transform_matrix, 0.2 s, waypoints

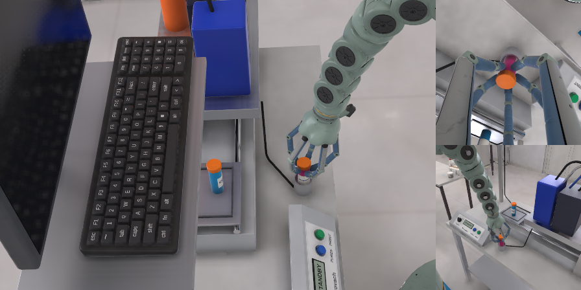R 281 -421 93, 14 -16 -98, 89 46 5, 23, tips 0 -19 191, 16 -5 190, 9 13 190, -11 15 189, -20 -6 190. Camera 1037 238 1381, -39 -51 -76, -72 68 -9
matrix: -0.444 0.885 0.139 0.281 0.871 0.462 -0.164 -0.421 -0.210 0.048 -0.977 0.093; gripper: 0.023; thumb: 0.000 -0.019 0.191; index: 0.016 -0.005 0.190; middle: 0.009 0.013 0.190; ring: -0.011 0.015 0.189; little: -0.020 -0.006 0.190

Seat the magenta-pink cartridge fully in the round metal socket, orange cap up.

matrix: -0.443 0.885 0.139 0.281 0.871 0.462 -0.166 -0.421 -0.212 0.048 -0.976 0.088; gripper: 0.008; thumb: 0.000 0.003 0.181; index: -0.001 -0.001 0.184; middle: -0.004 -0.012 0.178; ring: 0.002 0.000 0.182; little: 0.000 -0.003 0.183
